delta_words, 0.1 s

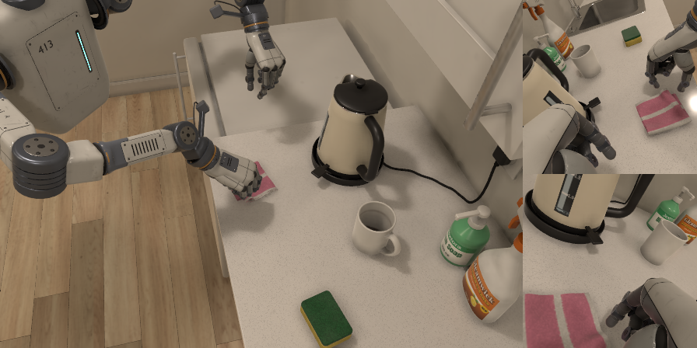R -42 825 652, 6 99 14, 98 -4 -17, 24, tips 15 20 124, 15 74 125, 7 44 74, -10 40 66, -21 39 59. L -12 721 870, -19 97 -15, -61 0 79, 11, tips 16 -28 124, 15 -66 125, 7 -43 74, -10 -40 66, -22 -39 59. Camera 1782, 0 77 64, 100 0 0

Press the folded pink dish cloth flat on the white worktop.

R right 1 down 12 near 1 tipnear 1 ccw 1 open 1t500500500i500500500m500500499r500500500l500500500 L right 0 close 1t500499500i500499500m500500500l500500500
